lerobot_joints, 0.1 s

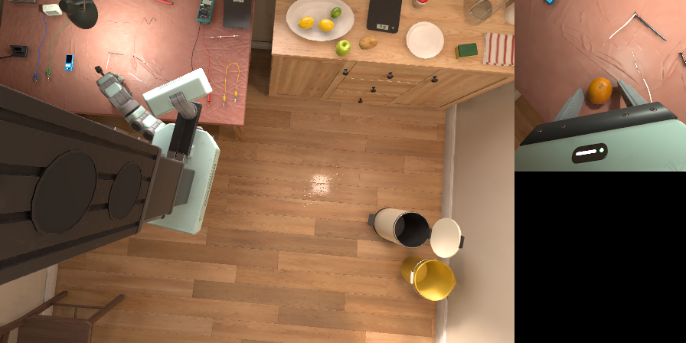R joints -36 13 -29 19 -42 -32 -12, 396 620 778, 18 39 -90, 91 -42 0, 76. Torso joints 236. Base. Camera 49 -254 2251, 5 2 -100, 24 -97 0
{"j1.pos": -36.0, "j2.pos": 13.3, "j3.pos": -28.5, "j4.pos": 18.5, "j5.pos": -42.5, "j6.pos": -31.7, "j7.pos": -11.8, "grip.pos": 69, "t1.pos": 236.3, "forward.pos": 0.0, "left.pos": 0.0, "turn_left.pos": 0.0}

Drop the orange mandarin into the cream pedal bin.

{"j1.pos": -35.5, "j2.pos": 13.1, "j3.pos": -28.5, "j4.pos": 18.4, "j5.pos": -41.9, "j6.pos": -31.4, "j7.pos": -12.2, "grip.pos": 36, "t1.pos": 236.3, "forward.pos": 0.0, "left.pos": -0.1, "turn_left.pos": 0.0}
